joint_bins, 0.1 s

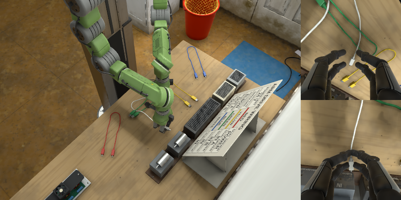R joints -3 -12 20 88 141 117 44, 419 -183 49, 1 1 -100, -16 99 0, 0, tips 18 -3 146, 18 5 146, -18 11 145, -18 -11 146. L joints -48 -4 7 95 137 121 138, 314 -58 53, 1 1 -100, -66 75 0, 24, tips 18 20 147, 18 -20 147, -18 -20 147, -18 20 147. Torso joints 845. Base. Camera 790 -643 1240, -36 38 -85, 75 66 -3

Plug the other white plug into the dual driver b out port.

128 129 128 127 128 128 128 0 128 128 128 128 128 128 128 128 128 128 128 128 128 129 128 127 128 128 128 48 128 128 128 128 128 128 128 128 128 128 128 128 128 128 128 128
